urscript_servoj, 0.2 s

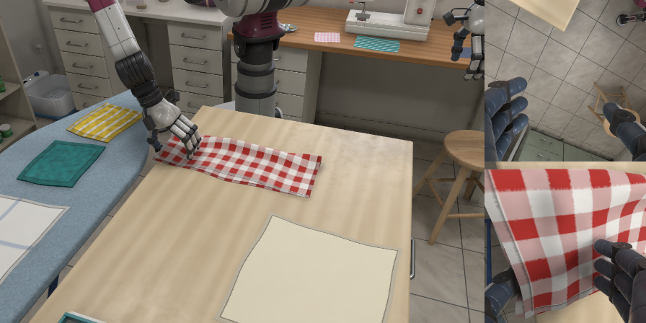R joints 158 59 -15 108 141 27 122, 455 -454 9, 25 28 -92, 66 65 38, 78, tips 0 -56 145, 23 39 147, 0 40 146, -23 39 147. L joints 121 7 32 35 -31 -87 -9, 706 215 216, 0 0 -100, -93 36 0, 83, tips 0 51 145, 23 -50 147, 0 -50 146, -23 -50 146. Torso joints 211. Camera 1321 -705 660, -71 35 -61, 45 89 0
servoj([2.7631, 1.0231, -0.2616, 1.8915, 2.4661, 0.4634, 2.1358]) # right
rq_move(97) # right
set_thumb([0.000, -0.056, 0.145]) # right
set_index([0.023, 0.039, 0.147]) # right
set_middle([0.000, 0.040, 0.146]) # right
set_ring([-0.023, 0.039, 0.147]) # right
servoj([2.1164, 0.1163, 0.5557, 0.6088, -0.5429, -1.5099, -0.1614]) # left
rq_move(87) # left
set_thumb([0.000, 0.051, 0.145]) # left
set_index([0.023, -0.050, 0.147]) # left
set_middle([0.000, -0.050, 0.146]) # left
set_ring([-0.023, -0.050, 0.146]) # left
set_torso([0.211])

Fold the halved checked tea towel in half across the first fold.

servoj([2.7080, 0.9296, -0.2325, 1.8969, 2.4716, 0.4601, 2.1961]) # right
rq_move(98) # right
servoj([2.1145, 0.1163, 0.5558, 0.6059, -0.5427, -1.5108, -0.1630]) # left
set_middle([0.000, -0.050, 0.147]) # left
